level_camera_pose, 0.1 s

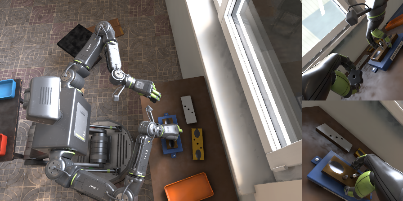R 19 1115 294, -2 100 1, 99 2 16, 49, tips 15 15 124, 24 79 125, 6 79 125, -10 41 64, -21 39 58. L -59 1062 472, 48 87 -7, -82 48 32, 36, tips 15 -21 124, 24 -74 125, 6 -69 125, -10 -43 56, -22 -42 51. Base. Camera 1158, -6 92 39, 100 7 0
R505779324498600501599502516049t500500500i500500500m500500500r500500500l500500500 L485765368548587493418548532036t500500500i500500500m500500500r500500500l500500500 B500500500

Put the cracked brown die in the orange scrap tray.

R505779324498600501599501516033t503536490i498481496m499480494r500500497l501501498 L485765368548587493418548532020t502479495i497515496m501507498
